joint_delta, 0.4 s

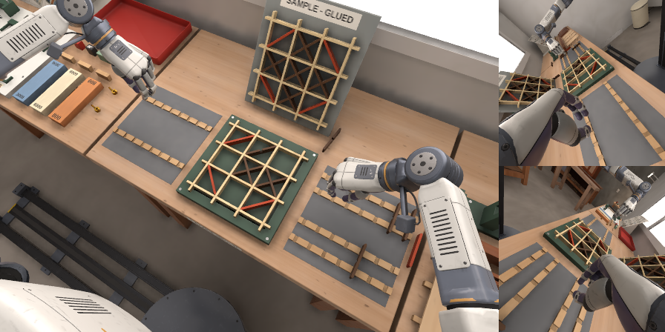R joints 83 47 -89 75 127 -74 -79, 570 -217 69, -2 7 -100, -16 98 7, 5, tips 15 32 124, 16 62 126, 7 43 74, -10 40 66, -21 39 60. L joints 91 62 -87 76 126 -83 -76, 550 349 138, 0 0 -100, -2 100 0, 17, tips 15 -31 124, 24 -62 125, 6 -62 125, -10 -40 66, -21 -39 59. Torso joints 655. Camera 262 -196 740, 36 27 -89, 52 -85 -5

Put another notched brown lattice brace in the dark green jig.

R482533536368502453455501t500501500i499500500m500500500r499501499l500500500 L500500500500500500500499t500500500i500500500m500500500l500500500
